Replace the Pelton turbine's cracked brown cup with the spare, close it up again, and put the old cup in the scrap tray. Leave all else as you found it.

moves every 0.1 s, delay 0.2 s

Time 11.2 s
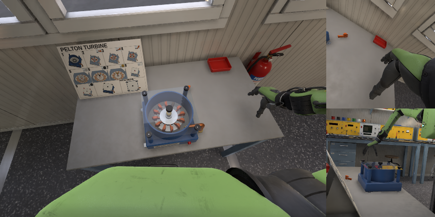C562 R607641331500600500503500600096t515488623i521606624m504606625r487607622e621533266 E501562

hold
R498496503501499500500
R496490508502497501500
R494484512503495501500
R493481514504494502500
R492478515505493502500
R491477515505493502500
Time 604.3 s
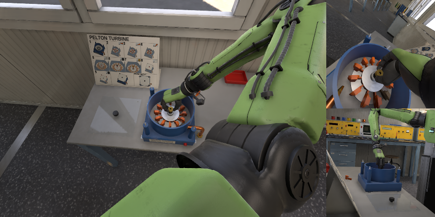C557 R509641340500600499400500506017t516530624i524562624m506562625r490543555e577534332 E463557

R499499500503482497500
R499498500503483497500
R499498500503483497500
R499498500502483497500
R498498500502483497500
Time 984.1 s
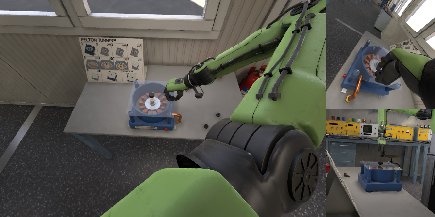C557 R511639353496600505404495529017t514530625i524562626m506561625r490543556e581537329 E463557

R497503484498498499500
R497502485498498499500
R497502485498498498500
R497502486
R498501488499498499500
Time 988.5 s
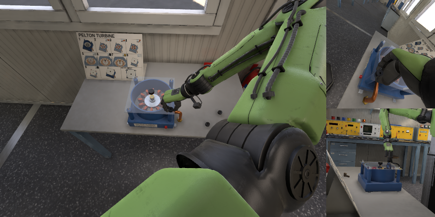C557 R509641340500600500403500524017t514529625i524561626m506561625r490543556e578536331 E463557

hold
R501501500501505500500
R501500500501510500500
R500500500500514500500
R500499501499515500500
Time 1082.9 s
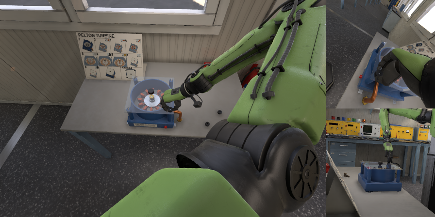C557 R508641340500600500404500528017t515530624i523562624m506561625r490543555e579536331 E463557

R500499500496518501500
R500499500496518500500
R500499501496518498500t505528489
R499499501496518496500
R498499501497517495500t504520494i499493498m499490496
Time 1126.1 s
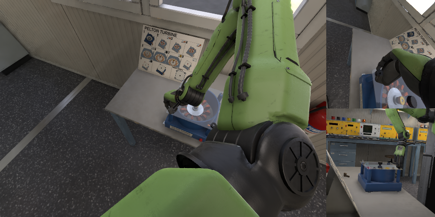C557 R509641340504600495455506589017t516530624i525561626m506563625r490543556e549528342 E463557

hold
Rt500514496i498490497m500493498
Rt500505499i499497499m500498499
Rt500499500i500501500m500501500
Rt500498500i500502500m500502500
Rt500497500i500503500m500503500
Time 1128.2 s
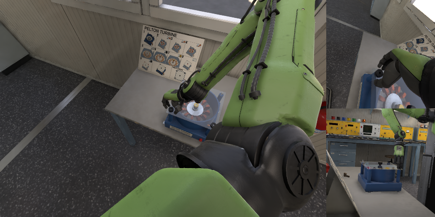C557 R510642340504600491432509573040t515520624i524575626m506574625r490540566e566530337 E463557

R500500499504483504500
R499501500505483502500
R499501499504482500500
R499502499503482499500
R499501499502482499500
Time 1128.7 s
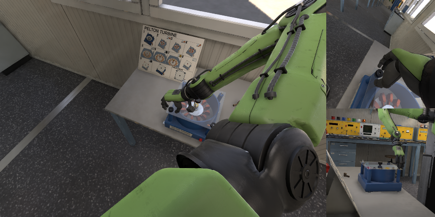C557 R509642340500600499411500545040t515520624i524575626m506574625r490540566e581538329 E463557

R499501500500482500500
R500500500498481501500
R501499500498481501500
R501499500500482500500
R500498500502482498500
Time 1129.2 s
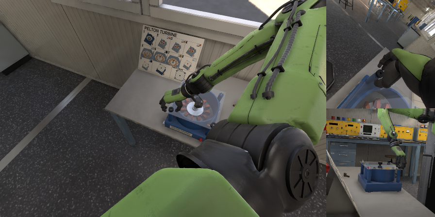C557 R510642339500600499401500513040t515520624i524575626m506574625r490540566e577535331 E463557

R500498499503482498500
R499499499503482497500
R500499499503482497500
R500499500502482497500
R500499500502483497500
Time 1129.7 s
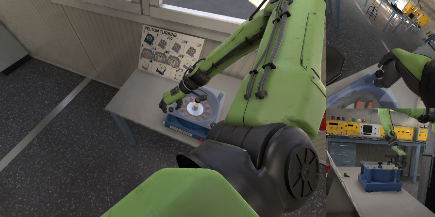C557 R510641339503600504402504479040t515520624i524575626m506574625r490540566e569530335 E463557

R500500500502483497500
R499500499502483498500
R499500499501484498500
R500500500500485498500
R500501500500485499500
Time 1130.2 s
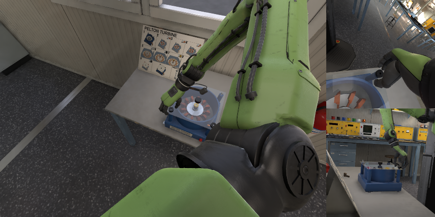C557 R510642339506599509414509450040t515520624i524575626m506574625r490540566e558526339 E463557

R500501500500486499500
R500500499499486499500
R500499500499487499500
hold
R500500500500498499500
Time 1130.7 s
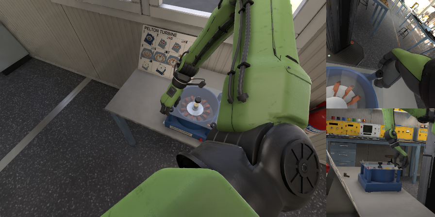C557 R511641339505599509430510430040t515520624i524575626m506574625r490540566e548524341 E463557

hold
Rt500505500i500494500m500495500
hold
Ri500494500m500495500
Rt500504500i499494500m500495500
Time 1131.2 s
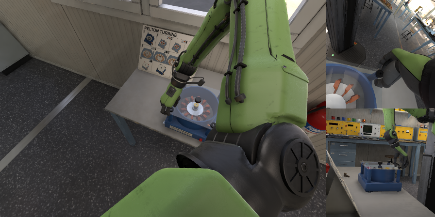C557 R511641339505599509431510428032t515523624i524570626m506570625r490540566e547524341 E463557

Ri500494500m500495500
Rt500504500i500494500m500495500
Rt500504500i500494500m500495500
Rt500504500i500493499m500500499
R500500500i499497499m500497499
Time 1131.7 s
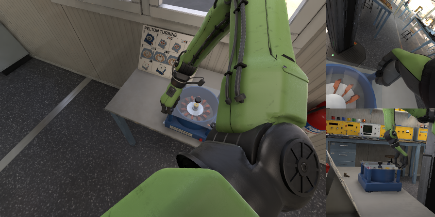C557 R511641339505599509431510428022t515527624i524563626m506565626r490540566e547524342 E463557

Rt501511497i499494498m500494497r500500498
Rt501515495i498492497m500491497r500500497
hold
R500500500500503500500t501515496i498491497m500491497r500500497
R500499500501508501500r500500497
R500499500501512501500
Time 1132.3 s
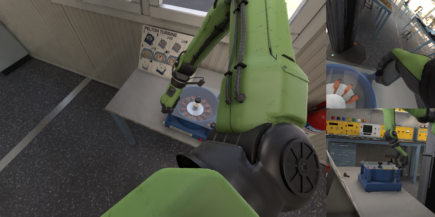C557 R511641339506599509430510429018t515529624i524561626m506563625r490540562e548524341 E463557

R500500500501513501500r500501497
R500500500500514501500t502516495i498491497
R500499500500516501500t503518495i498490497m499489496r500501497
R500499501500516502500t503519494i498489497
R500500501499516502500t504520493i498489496r500501498
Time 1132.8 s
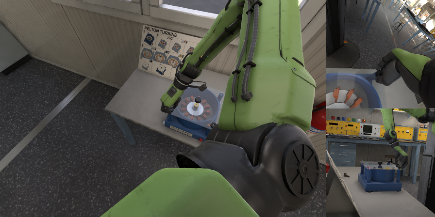C557 R511642339506599508415509449018t514530624i524561626m506563626r490541558e557526339 E463557

R500500501499517503500i498487495m500487494
R500500501498517503500r500501499
R501500501498518502500t502514496i498491497m500491496r500501499
R500500501498518502500t502516495i497490497m500490496
R500500501497518503500t503518494i497489496m500489495
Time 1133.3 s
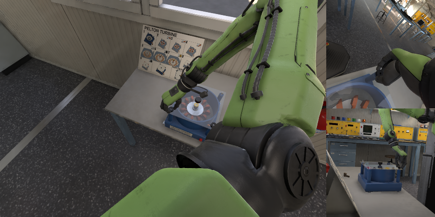C557 R510641339504600504403504477017t515530624i525561626m506563626r490543556e568530336 E463557

R500501501497518503500t503520494i497487496m500488495
R500502501497518502500t503516495i498488496m500489496
R500502501498519501500t503518494m499488495
R500502500500519501500t503520493i498487495
R501502500502518500500
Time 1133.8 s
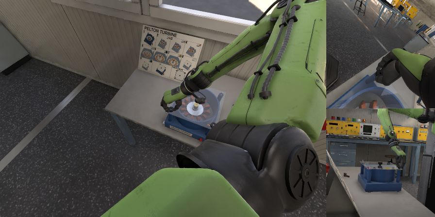C557 R509642340500600499401500511017t515530624i524560626m506563626r490543555e577534332 E463557

R501501500502518499500i497489496m500490496
R501500500500519499500
R501500500498519500500
R501499500497518501500
R501499501496518500500
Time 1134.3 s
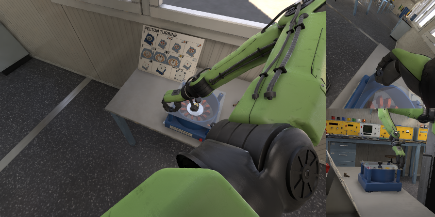C557 R509642340501600499410501544017t515530624i524561626m506563626r490543555e581537329 E463557

R501499501496518499500
R500499501496517497500t502519494i497486495m500488495
R500500501497517495500
R499500500499516495500
R499500499501516495500
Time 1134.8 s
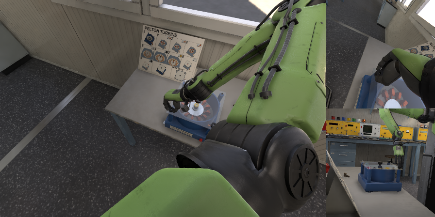C557 R510641340502600492428507570017t517531624i524562626m506563626r490543555e573533334 E463557

R499500499502515496500
R499499499503514498500
R500500498503514499500
R501501498504514500500t500517495i498488496m499491496
R501501498503510500500t500519494m499490496
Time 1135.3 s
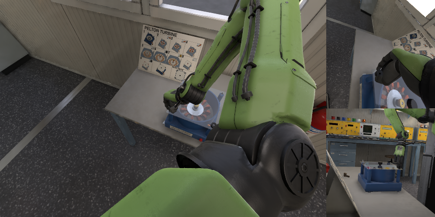C557 R509641340505600495451507587017t517530624i524561626m507563626r490543555e555528340 E463557

R501501499501505500500t500520493i498487495m499489495
Rt501517495i498489496m500491496
Rt501519494i497488496m500490496
Rt501520493m500489495
Rt501510497i499494498m500494498
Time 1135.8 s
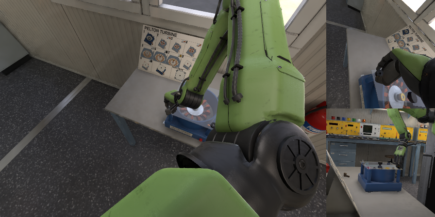C557 R509641340503600497459504591017t515530624i524561626m506563626r490543555e548528342 E463557

Rt501500500i501500500m499500500
Rt500499500i501501500m500501500
Rt500497500i500503500m500503500
Rt499496500i499503500m500504500
Rt499492500i500510499m500508499r500499503
Ri499513499m500509499r500499505
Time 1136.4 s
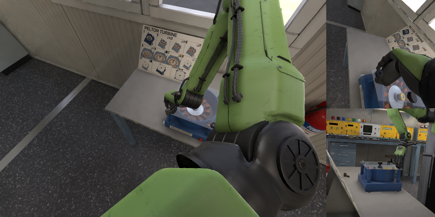C557 R509641340504600497459504591024t516527624i525564626m506566626r490543555e548528342 E463557

Rt500495500i499509499r500499505
Ri499503500m500503500r500499505
Rr500499505
R500499500499497499500i500499500r500499504
R499499500498492499500r500499503
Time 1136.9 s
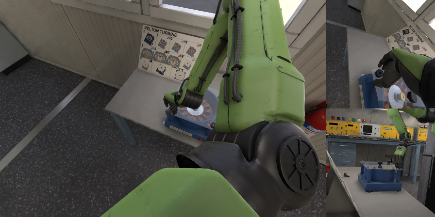C557 R509642340504600497459504591040t515520624i524575625m506575625r490541562e548528342 E463557

R499499500497488499500
R500499501496486500500
R501500501496486501500
R501500501497485502500
R501499500498484504500
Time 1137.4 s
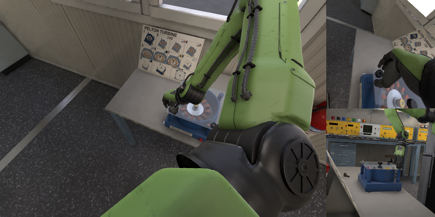C557 R509641340505600493441509580040t515519624i524574625m506575625r490540566e560529339 E463557

R501499500500484505500
R501499499502484505500
R500500499504483504500
R499501499505482503500
R499501499505482501500
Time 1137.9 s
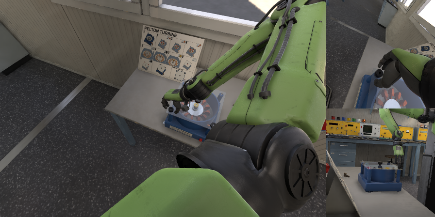C557 R509641340500600495420503559040t515519624i524574625m506575625r490540566e578536331 E463557

R499502499504482499500
R499502500502482499500
R499502499500482500500
R500500500499482501500
R501499500498482501500
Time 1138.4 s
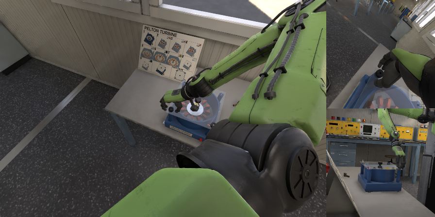C557 R509642340500600500404500530040t515519624i524574625m506575625r490540566e580537330 E463557

R501498500499481500500
R500499500501481499500
R499499499503482498500
R499499499503482497500
R500498499503482497500
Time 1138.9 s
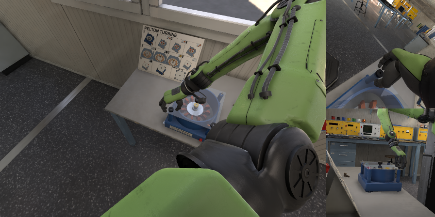C557 R510642339501600501400501496040t515519624i524574625m506575625r490540566e574533333 E463557

R500499500503482497500
R500499499502483497500
R499500499501483498500
R499500500501483498500
R500500499501484498500
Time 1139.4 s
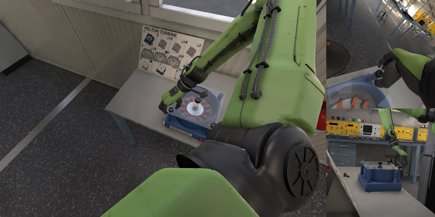C557 R510641339504600507407507464040t515519624i524574625m506575625r490540566e563528337 E463557

R500500499501484498500
R500500499501484498500
R500499500500485498500
R500500500500486498500
R500500500499487499500
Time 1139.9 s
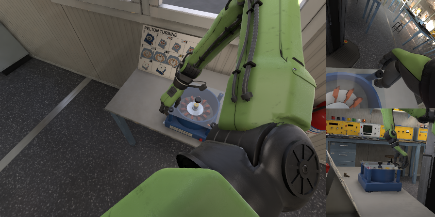C557 R510641339505599509422510439040t515519624i524574625m506575625r490540566e552525340 E463557

R500500500499490499500
hold
R500500500500499500500
hold
Rt500505500i500496500m501495500
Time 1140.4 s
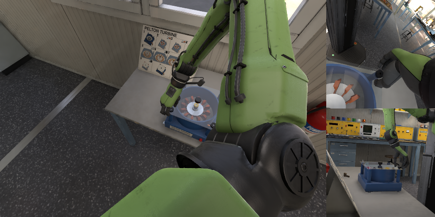C557 R511642339506599509431510428040t515519624i524574625m506575625r490540566e547524341 E463557

hold
Ri500496500m500495500
Rt500504500i500496500m500495500
Ri500496500m500495500
Rt500504500i500496500m500495500
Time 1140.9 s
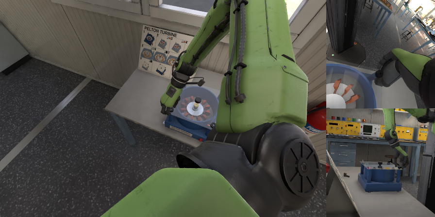C557 R511642339505599509431510428029t515525624i524569625m506568625r490540566e547524341 E463557

Rt500504500i500496500m500495500
Rt500504500i500496500m499500500
Rt500499500i500496500m500501500
Ri500496501
R500500500500503500500i500496500
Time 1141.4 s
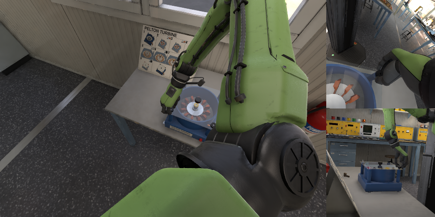C557 R511641339505599509431510428022t515528625i524563625m506566626r490540566e547524341 E463557

R500500500501508500500t500506499i499499499m500497499
R500501500501512501500t501511498i499497498m500495498r500500497
R501500500501514501500
R500500500500515502500t501510497i499495498m500495498r500500497
R499499500500515502500t502512497i499494498m500494498r500500497
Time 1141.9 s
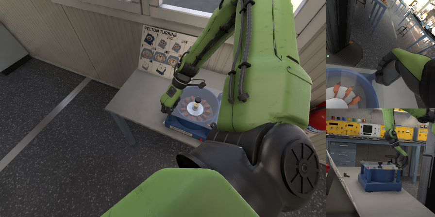C557 R511642339506599509421510440019t515530624i524562625m506565625r490540564e552525340 E463557

R499499500500515502500t502513496i499493498m499492497
R500499500499516502500t502514496r500500497
R500500500498517502500r500501497
R500500501498517502500
R500500501498517503500i498493498r500501497
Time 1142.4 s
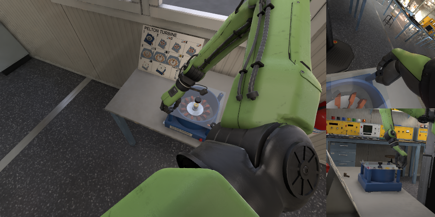C557 R510642339505600506407507465018t515531624i524562625m506564625r490541559e563528337 E463557

R500500501498518503500
R500500501497518503500
R499501501497518502500r500501499
R499501501498519502500
R499502501498519502500
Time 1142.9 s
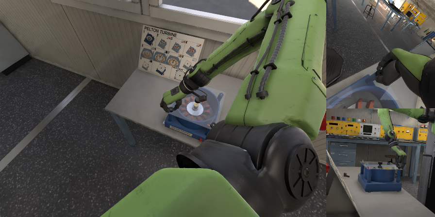C557 R510642339501600500400501497018t515531624i524562625m506564625r490542556e573533333 E463557

R500502501499519501500t501516495i499492497m500493497r500501500
R500502500502518499500t501518494i499491497m500492497
R500501500502518499500t502520494i498490497m500491497
R500500500500519500500
R501500501498519501500i498491497
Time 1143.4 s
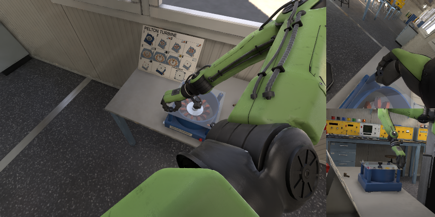C557 R509642340501600500405501530017t515530624i524561625m506563625r490543556e580537330 E463557

R501499501497518501500
R501499501496517500500
R501499502496517498500t502516495i499491497m500492497
R500499502496517497500t501512496i499492497m500493497
R500500501497517495500t501514496i498491497m500492497
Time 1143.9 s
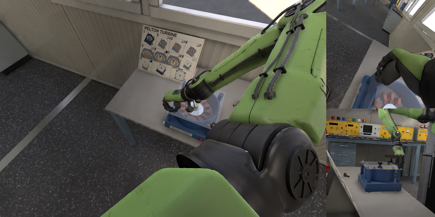C557 R509641340500600495420503560017t516531624i524562625m506564625r490543556e579536331 E463557

R499500501499517495500t501517494i498490496m500491496
R499500500501516495500t501519494i497488496m500490496
R499499500502515497500
R499499500503515498500
R500500499504515499500i498489496
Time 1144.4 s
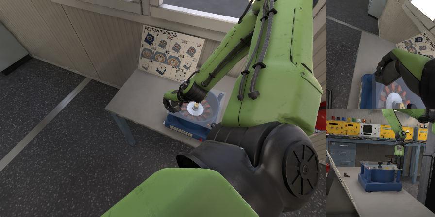C557 R509641340505600492441509581017t516531624i524562625m506564625r490543556e562529338 E463557

R500501499504514500500
R500501499503510501500
hold
R501500500501501500500t501516495i498492498m500492497
Rt501514496m500493497
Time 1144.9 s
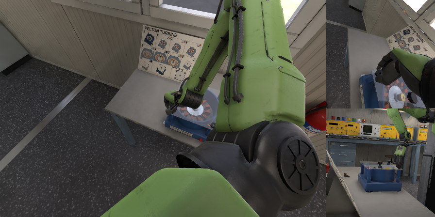C557 R509641340503600496459505591017t515531624i524562625m506564625r490543556e548528342 E463557

Rt501516495i498491497m500492497
Rt500508498i499495499m500496499
Rt500501500i500500499m500499500
Rt500499500i500502500m500501500
Rt500498500i500503500m500503500
Rt500497499i500504500m500504499
Rt500492500i500508500m500508500r500499502
Rt500491500i500508500m500507500r500498506
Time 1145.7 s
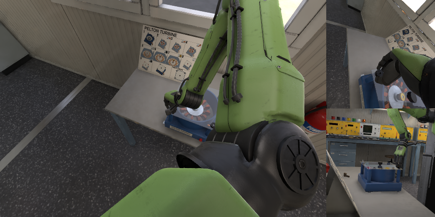C557 R509641340504600497459504591024t515528624i524566625m506567625r490543556e548528342 E463557

Rt500494500r500497507
Rr500498506
Rr500499504
R500500500499497499500r500500503
R499500500498492499500
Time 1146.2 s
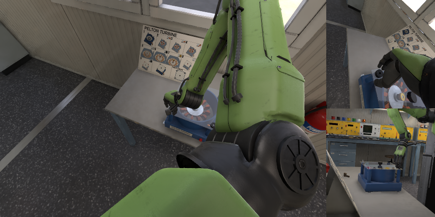C557 R509641340504600497459504591039t515520624i524573625m506574625r490540564e548528342 E463557

R499499500496488499500
R500499500496486500500
R501499500497485501500
R501500500497485502500
R501500500498485504500
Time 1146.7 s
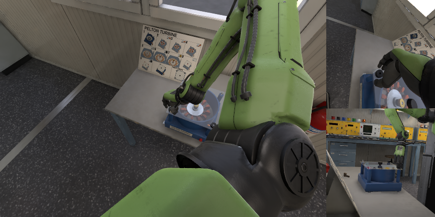C557 R509641340506600493443509582039t515520624i524574625m506574625r490540566e556528340 E463557

R501500500500484505500
R501500499502483505500
R501500499504483504500
R500501499505483503500
R499501500504482501500
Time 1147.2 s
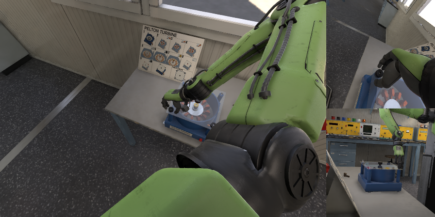C557 R509641340500600495420503559039t515520624i524574625m506574625r490540566e578536331 E463557

R499501500503482499500
R499502500503482499500
R499502499501482500500
R500501500499482501500
R500499500498481501500
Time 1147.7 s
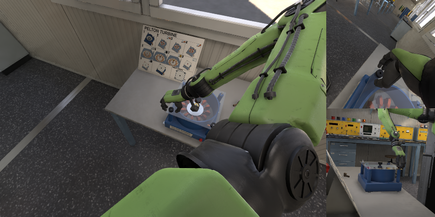C557 R509642340501600501405500530039t515520624i524574625m506574625r490540566e580537330 E463557

R500498500499481500500
R500498500501482499500
R500498499502482498500
R500498499503482497500
R500499499503482497500
